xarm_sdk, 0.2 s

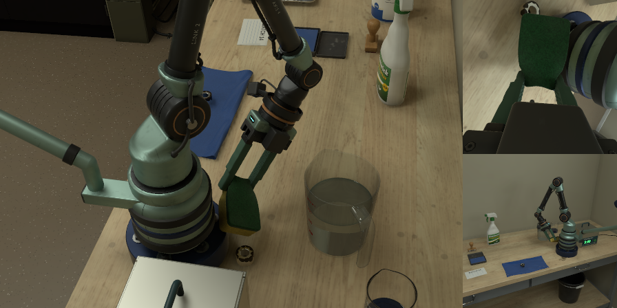R 81 -91 84, -39 44 -81, -41 71 58, 39. Camera -598 -287 825, 70 21 -69, 22 -97 -7
arm.set_servo_cartesian([81.1, -91.5, 84.0, 144.6, -5.4, -145.9])
arm.set_gripper_position(419)

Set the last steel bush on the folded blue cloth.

arm.set_servo_cartesian([76.3, -93.3, 84.0, 144.8, -5.8, -149.0])
arm.set_gripper_position(391)
